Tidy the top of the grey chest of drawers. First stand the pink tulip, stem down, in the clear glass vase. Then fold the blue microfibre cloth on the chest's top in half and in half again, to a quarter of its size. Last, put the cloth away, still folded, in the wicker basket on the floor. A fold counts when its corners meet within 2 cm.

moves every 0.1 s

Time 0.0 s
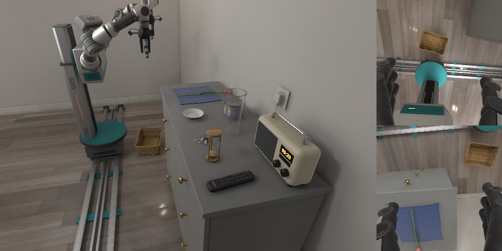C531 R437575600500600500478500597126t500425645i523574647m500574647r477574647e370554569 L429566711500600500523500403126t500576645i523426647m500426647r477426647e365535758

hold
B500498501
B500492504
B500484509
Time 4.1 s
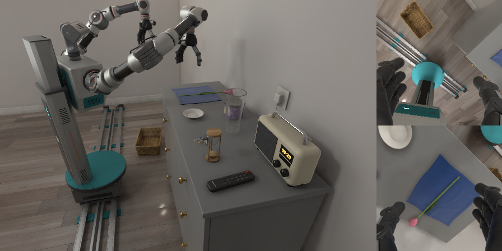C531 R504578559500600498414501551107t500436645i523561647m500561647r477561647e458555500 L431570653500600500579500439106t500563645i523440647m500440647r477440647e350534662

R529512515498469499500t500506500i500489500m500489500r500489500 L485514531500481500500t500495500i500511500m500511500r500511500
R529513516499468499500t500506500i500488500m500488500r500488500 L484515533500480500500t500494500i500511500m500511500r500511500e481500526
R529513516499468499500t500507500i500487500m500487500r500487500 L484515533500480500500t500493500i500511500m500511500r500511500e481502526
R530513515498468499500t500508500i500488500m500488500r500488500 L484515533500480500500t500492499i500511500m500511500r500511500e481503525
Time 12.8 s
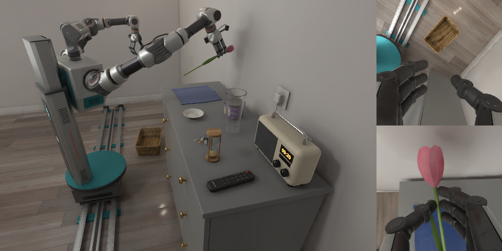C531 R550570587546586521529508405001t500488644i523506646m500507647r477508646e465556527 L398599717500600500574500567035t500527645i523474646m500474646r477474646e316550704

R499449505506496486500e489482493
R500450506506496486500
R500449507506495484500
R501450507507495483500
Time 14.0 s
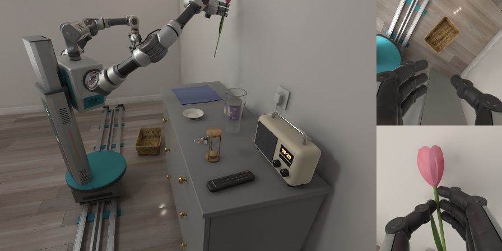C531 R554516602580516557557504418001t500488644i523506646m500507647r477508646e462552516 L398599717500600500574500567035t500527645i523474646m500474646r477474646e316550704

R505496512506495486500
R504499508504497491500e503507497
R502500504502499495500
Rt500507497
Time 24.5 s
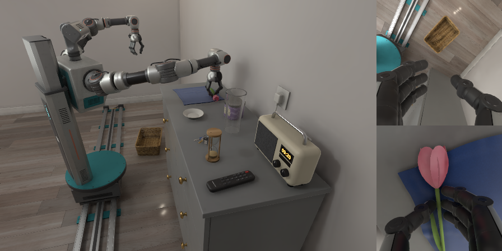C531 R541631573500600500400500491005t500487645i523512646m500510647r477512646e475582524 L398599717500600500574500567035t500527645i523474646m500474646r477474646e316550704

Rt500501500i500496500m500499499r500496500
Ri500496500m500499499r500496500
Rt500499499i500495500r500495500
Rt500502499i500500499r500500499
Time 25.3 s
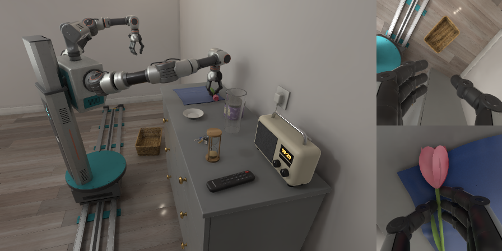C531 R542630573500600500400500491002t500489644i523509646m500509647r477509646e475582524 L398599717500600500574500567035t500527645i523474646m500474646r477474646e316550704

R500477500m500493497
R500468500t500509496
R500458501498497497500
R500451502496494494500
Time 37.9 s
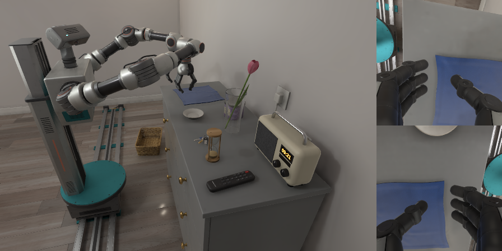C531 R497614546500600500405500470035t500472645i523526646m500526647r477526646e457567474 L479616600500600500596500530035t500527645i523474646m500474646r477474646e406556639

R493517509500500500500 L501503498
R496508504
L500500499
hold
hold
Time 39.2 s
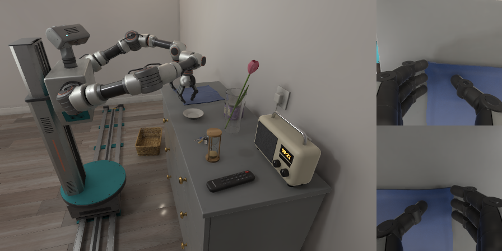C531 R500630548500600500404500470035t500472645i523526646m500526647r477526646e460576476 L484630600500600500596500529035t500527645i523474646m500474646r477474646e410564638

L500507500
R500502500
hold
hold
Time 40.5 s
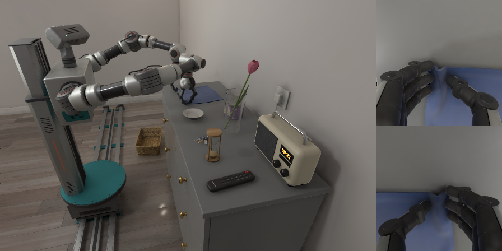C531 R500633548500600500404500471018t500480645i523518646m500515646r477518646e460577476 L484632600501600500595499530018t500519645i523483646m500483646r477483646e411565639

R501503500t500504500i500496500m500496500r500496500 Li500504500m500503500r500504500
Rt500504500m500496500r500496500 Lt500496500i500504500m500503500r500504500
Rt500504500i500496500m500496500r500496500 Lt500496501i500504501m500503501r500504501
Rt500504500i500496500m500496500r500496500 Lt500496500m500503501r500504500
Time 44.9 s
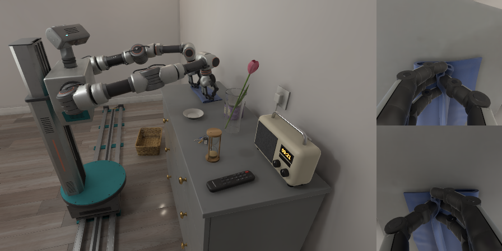C531 R535630557521598507407522471003t500487644i523496643m500508646r477500645e459583502 L516630608521598507593478529003t500510645i523502644m500489647r477500646e422581619

R492486497 L493488499500499500500
R485479495500501500500 L487480498
R479475494499501502500 L481476497499500502500
R473478493499501504500 L475477496499500504500
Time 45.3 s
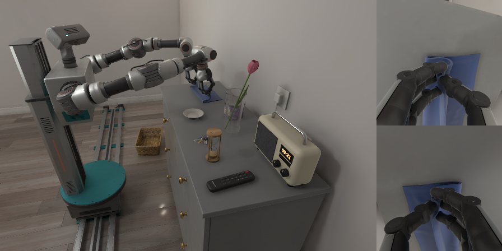C531 R528621556520598506406520471003t500487644i523496643m500508646r477500645e459577495 L509621607520598506593480529003t500510645i523503644m500489647r477500646e419573624

R470483493499500506500 L472482496498500506500
R470490493498500506500 L471489494498500507500
R471498493498500506500 L472496494498500507500
R476502493498500506500 L478501496498500505500
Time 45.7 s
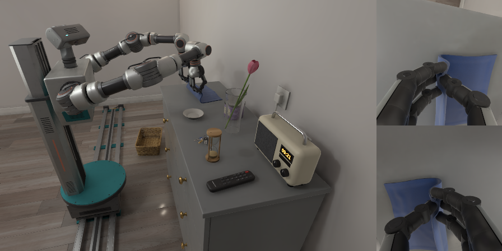C531 R515617553512599504405513471003t500487644i523496643m500508646r477500645e458572486 L497617604511599504595488530003t500509645i523503644m500489647r477500646e414564631

R485504495499500505500 L486503497499500504500
R500500499500500502500 L499500500
R513497503500501499500 L511496504500499499500i500501499
R524499506501500496500 L522499507501499496500
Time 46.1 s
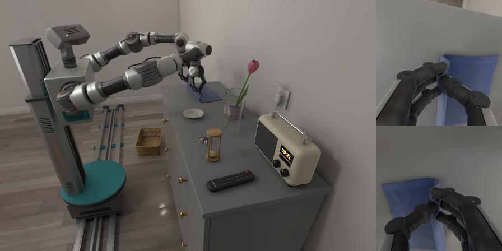C531 R517617553511599503405512471003t500487644i523496643m500508647r477500645e458572487 L499617605511599503595488530003t500509645i523503643m500489647r477500646e414565631

R532504508502500494500 L529506509502500494500
R533512508502500493500 L530514508502500493500
R530519507502500493500 L527519508502500493500
R523522505501501494500 L520522507502500495500
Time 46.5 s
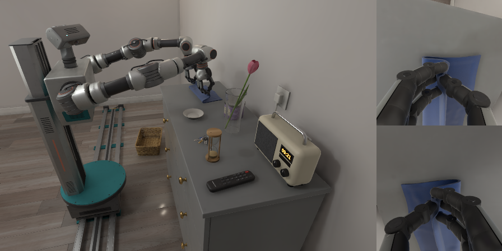C531 R530622557519598507407520471003t500487644i523496643m500508646r477500645e459577496 L511623608519598506593480530003t500509645i523503643m500489647r477500646e418573624

R517522503 L514523505501500497500
R512520502500500498500 L510520503501500498500
R508517501 L506516503
R504510500 L503509502
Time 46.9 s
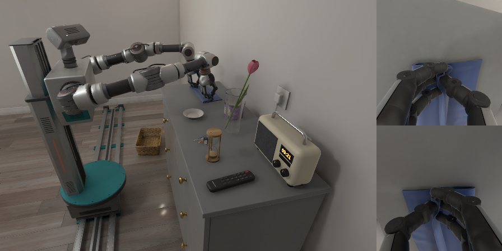C531 R534630558521597506407522471003t500487644i523496643m500508646r477500645e459582500 L515630609521598507593478529003t500509645i523503643m500489647r477500646e421579622

hold
R501501499
L500502501
Rt500513494i500501500m500490497
R502500500t500506497i500508502m500497499r500503500 L502501502500500499500t500494496i500492502m500504497r500497499
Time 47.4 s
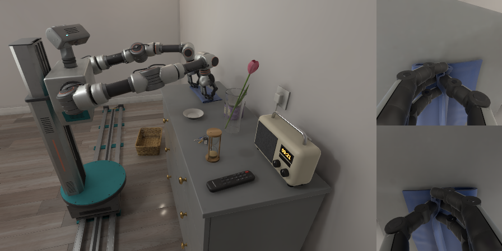C531 R534630558522597507407523471003t500487644i523497644m500508647r477500645e459583501 L515630609522597507593477529003t500509645i523503643m500489647r477500646e421579622

R504499500501501499500t500493500i500519503m500511500r500518502 L504500502t500509499i500484503m500492499r500482501
R506499501501501498500t500483501i500524503m500515500r500524501 L505500503501500498500t500520500i500471503m500485499r500476501
R507498501501500497500t500481501i500526502m500517500r500521500 L507498502501500497500t500522501m500482500r500479501
R510496503501500496500i500517501m500515500r500517500 L511494503501500496500i500482501m500483500r500483500
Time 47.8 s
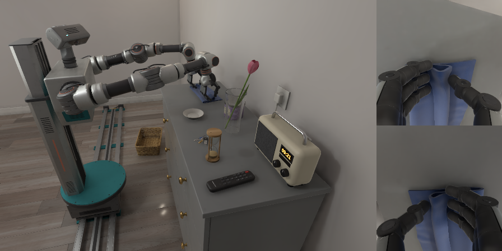C531 R537629559525597508408526472031t500474645i523522647m500523647r477522646e459583502 L518629610525597508592474529033t500526645i523478646m500475646r477478646e421580621

R513491504501500495500t500493500i500511500m500509500 L513490503502500495500t500508500i500490500
R512482504501500495500r500505500 L513479504502501495500i500495500m500498500r500495500
R510474502501500495500m500501500 L511471503502503496500
R501474496 L505476501503507497500m500503500e505509475
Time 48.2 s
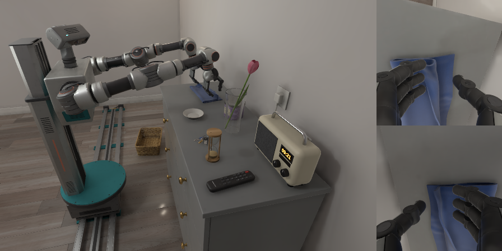C531 R542621560531595509410533472042t500469645i523529647m500529647r477529646e457581508 L523620612531595509591467525043t500531645i523471646m500470646r477471646e423584612

R493477490 L501487500505512499500e502501492
R488480486500500501500 L500492502506515501500e500500502
R478483479500500503500 L499493502506518502500e499499506
R469487470499500505500 L498495502507521502500e500493506
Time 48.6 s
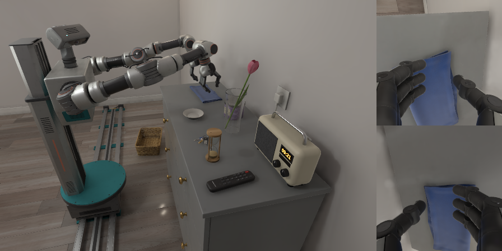C531 R534612552530595509409531472042t500469645i523529647m500529647r477529646e458574494 L522616613532594510595468499042t500531645i523471646m500471646r477471646e423584611

R464488464499500506500e497481443 L498497502508523502500e499490506
R463488464499500506500 L498496501508524503500
R463489464499499506500 L497497502507524503500
R464491464498499507500 L498499502507523503500
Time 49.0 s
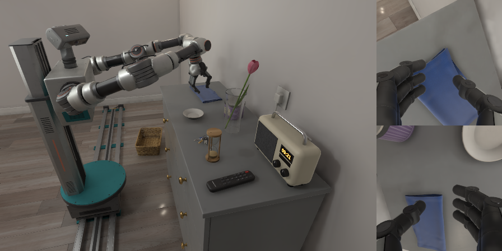C531 R518607536523597507407524471042t500469645i523529647m500529647r477529646e456567469 L521615614532594509589474461042t500531645i523471646m500471646r477471646e423581613

R464493464498500507500 L498499502508523502500
R464495463499500506500 L498499501508523503500
R464497462499500505500 L497498502507523503500
R465499462498500505500 L497499501507523503500
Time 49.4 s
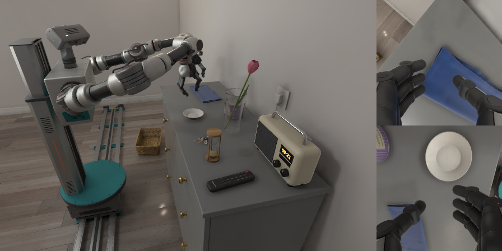C531 R503606519517598505406517471042t500469645i523529647m500529647r477529646e451565450 L520614614531595509570484430042t500531645i523471646m500471646r477471646e422579615

R465502463498500506500 L497499502508524503500
R465502462499500506500e482505461 L497499502508523503500
R465504461499500505500e480506461 L498499501507522502500
R465506461499500504500e479510462 L498499501506520502500
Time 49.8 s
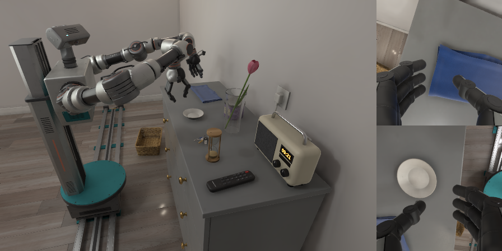C531 R488607503511599504405512471042t500469645i523529647m500529647r477529646e443568432 L519614615530595509542495409042t500531645i523471646m500471646r477471646e421576618

R466508462499500504500e478512464 L498499502504514502500
R467509462499500505500 L499500501503509501500
R467509461499500505500 L500500500502505501500
R466509461498500504500
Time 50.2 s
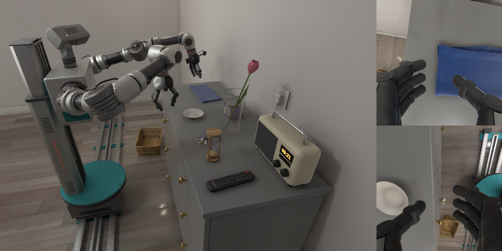C531 R473611486506600502405507471042t500469645i523529647m500529647r477529646e432574416 L519614615529595509531500405042t500531645i523471646m500471646r477471646e421576618

R466510461498500504500 L500500499500500500500
R467510462499500504500
R470509465499500503500
R473508469499500503500
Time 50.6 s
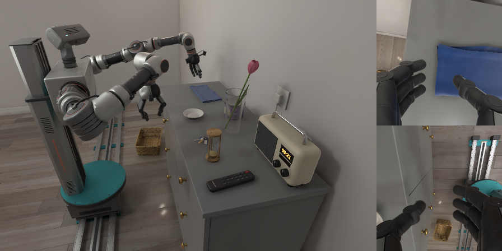C531 R459615470503600501404503471042t500469645i523529647m500529647r477529646e420584403 L519614615530595509531500405042t500531645i523471646m500471646r477471646e421576618

R480506476499500503500
R487504484 L500500501
R493502492
hold
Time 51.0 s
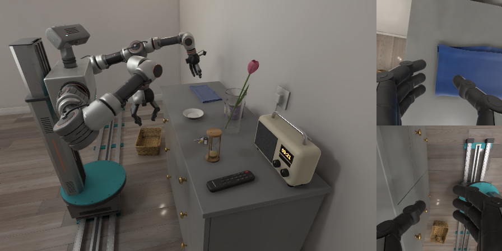C531 R454616463501600500404501471042t500469645i523529647m500529647r477529646e413590398 L519614615530595509531500405042t500531645i523471646m500471646r477471646e421576618

hold
R500500500500500501500
hold
L500500501
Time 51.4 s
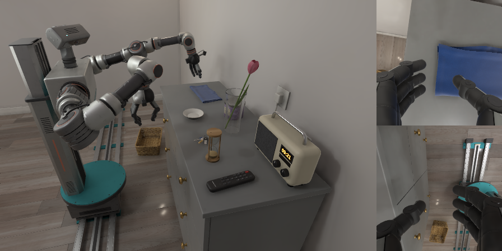C531 R454616463500600500404500471042t500469645i523529647m500529647r477529646e413590398 L519614615529595509531500405042t500531645i523471646m500471646r477471646e421576618

L499500503 B500500498
L498500506500499500500 B500500496
L497500507 B500499495
L496500509500499500500 B499499494
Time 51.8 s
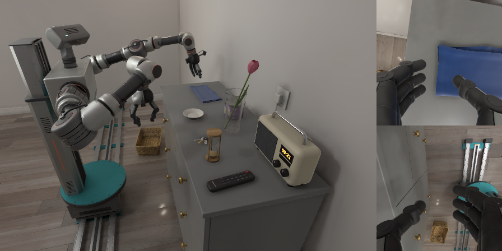C531 R453616462500600500404500472042t500469645i523529647m500529647r477529646e412590397 L519614616530595509531500405042t500531645i523471646m500471646r477471646e420574620

L495500512500498500500 B499499492
R500500500 L494499514500498500500 B501499490
L494500516500498500500 B501499489
L494501517500497500500 B499499488
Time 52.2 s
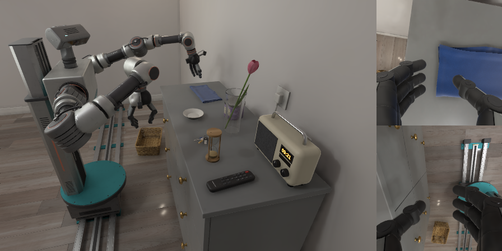C531 R452616458500600500403500475042t500469645i523529647m500529647r477529646e408590394 L519614616530595510531500405042t500531645i523471646m500471646r477471646e420571624

L491499519500497500500 B499498486
L489498521500497500500 B500498485
L491501523500497500500 B500498484
L491501525500497500500 B500498483
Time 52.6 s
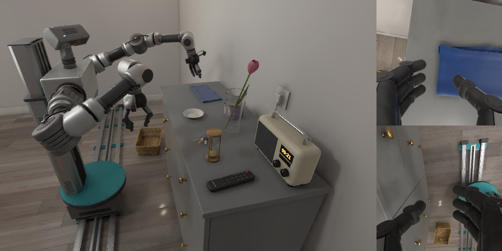C531 R448616451500600500402500480042t500469645i523529647m500529647r477529646e402590390 L519614616530595510531500405042t500531645i523471646m500471646r477471646e420567629

L489499527499496500500 B500498482
L487499527500496500500 B500498481
L487500529500496501500 B500498480
L488500530500496501500 B500498479
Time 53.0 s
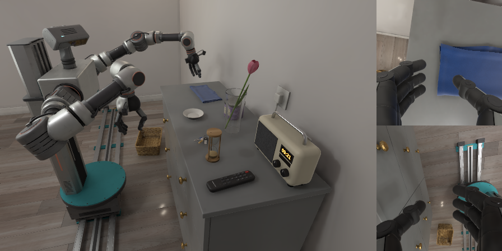C531 R443616444500600501401500485042t500469645i523529647m500529647r477529646e393590386 L518614617530595509531500405042t500531645i523471646m500471646r477471646e421564634

L487501531500495500500 B500498478
L486500532500495500500 B501497477
L485499532500495500500 B501497477
L486500532500495501500 B500497477
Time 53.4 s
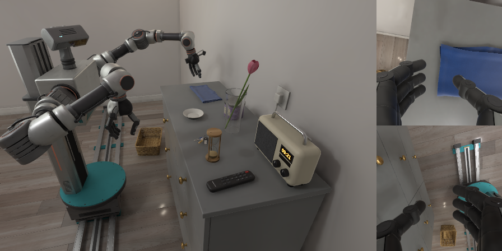C531 R436616435500600501400500492042t500469645i523529647m500529647r477529646e383590381 L518614617530595510532500405042t500531645i523471646m500471646r477471646e422561638

L485499534500495501500 B500497476
L484500535500495500500 B500497476
L485500534500495500500 B501498476
L485500534500495500500 B501498476
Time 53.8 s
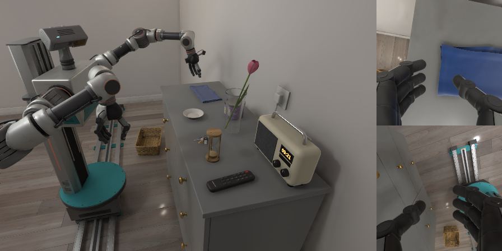C531 R429616427500600501400500500042t500469645i523529647m500529647r477529646e372590377 L518613617530595510532500405042t500531645i523471646m500471646r477471646e423560641

L485501535500495501500 B500497475
L483499534500495501500 B501497476
L484499533500495500500 B501497476
L486501534500495500500 B500497476
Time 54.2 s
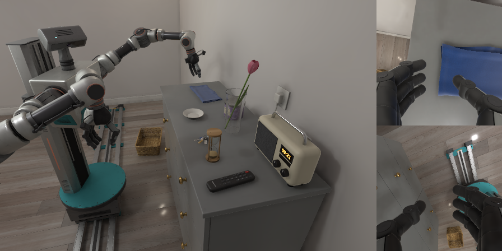C531 R421616419500600500400500507042t500469645i523529647m500529647r477529646e361590373 L518614617530595509532499405042t500531645i523471646m500471646r477471646e424559645

L485500533500495500500 B501498476
L484499532500496500500 B501498477
L486501532500496501500e483499519 B500497478
L486500531500495501500 B501497478
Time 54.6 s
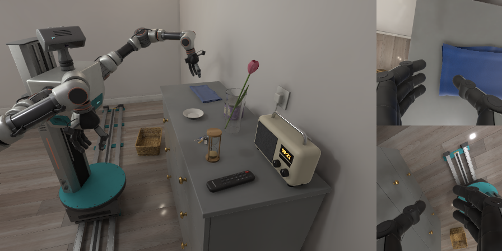C531 R413616412500600500401500514042t500469645i523529647m500529647r477529646e350590371 L518614618530595509532499405042t500531645i523471646m500471646r477471646e425560647

L486499528501495500500 B501498479
L487501528501496500500 B501498480
L487500528500496500500 B501498481
L488500526500496501500 B501498482
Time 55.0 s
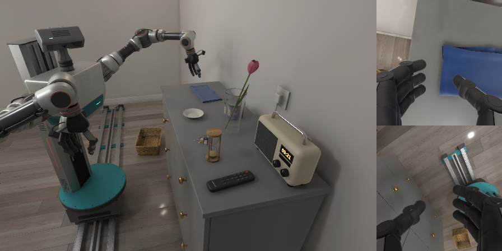C531 R406616407500600500402500520042t500469645i523529647m500529647r477529646e340590369 L517614618530595510532499405042t500531645i523471646m500471646r477471646e425561649

L489500523500497501500 B501498483
L490500522500497500500 B500498484
L490500521500497500500 B501499485
L491499519500497500500 B501499486
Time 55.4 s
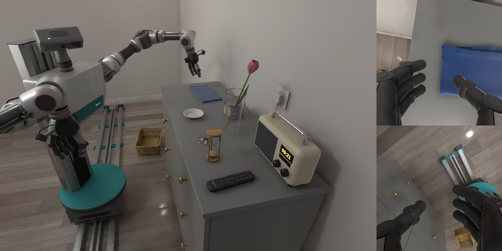C531 R400616403501600500403500525042t500469645i523529647m500529647r477529646e332590368 L517613618530595509532499405042t500531645i523471646m500471646r477471646e426563650

L493502517500497501500 B500498487
L492500515 B501499489
L494499513501498500500 B501499491
L496501512 B500499492
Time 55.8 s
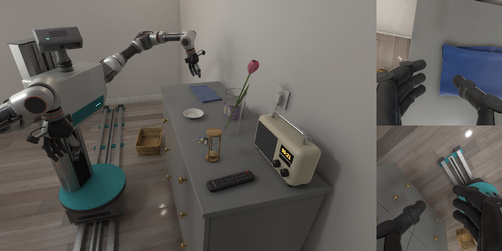C531 R397616400500600500404500528042t500469645i523529647m500529647r477529646e327590368 L518614618529595510532500405042t500531645i523471646m500471646r477471646e427565651

L495500509500498500500 B500499493
L496500507e495499504 B500500495
L498500505 B501500496
L500500503
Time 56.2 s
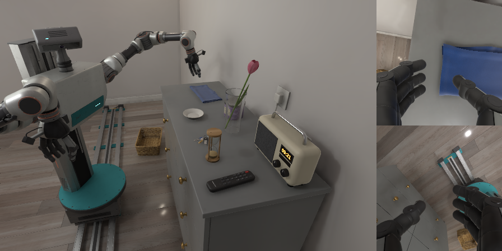C531 R395616399500600500404500529042t500469645i523529647m500529647r477529646e324590368 L518614618530595510532500405042t500531645i523471646m500471646r477471646e427565651

hold
hold
L499500500
hold
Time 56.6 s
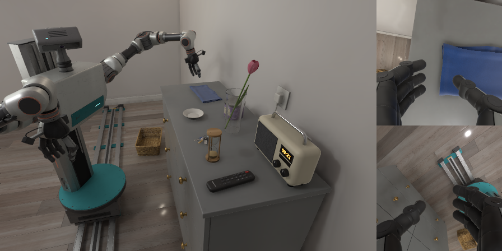C531 R395616399500600500404500529042t500469645i523529647m500529647r477529646e324590368 L517614618530595510532500405042t500531645i523471646m500471646r477471646e427566651

hold
hold
L501503497499500503500
L503507495498500506500e510504493
L506512492497501509500e517508489
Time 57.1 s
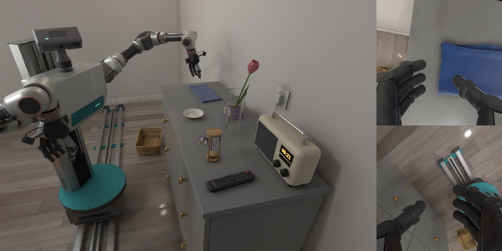C531 R395616399500600500404500529042t500469645i523529647m500529647r477529646e324590368 L518615617525596508532500405042t500531645i523471646m500471646r477471646e430566649

L507516489497501512500e521510484
L507518488496501513500e524511480
L507519488496501513500e524514480
L505520490497501510500e521516484
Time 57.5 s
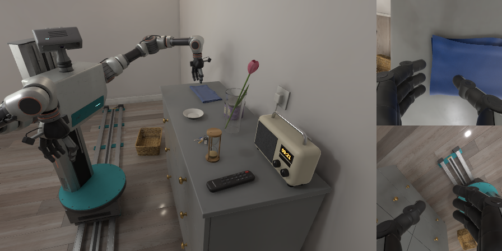C531 R395616399500600500404500529042t500469645i523529647m500529647r477529646e324590368 L521623612507600502530500405042t500531645i523471646m500471646r477471646e440571641

L504520494498501507500e514516490
L502518497e508514497
L500514499499500501500e502510502
L499508500
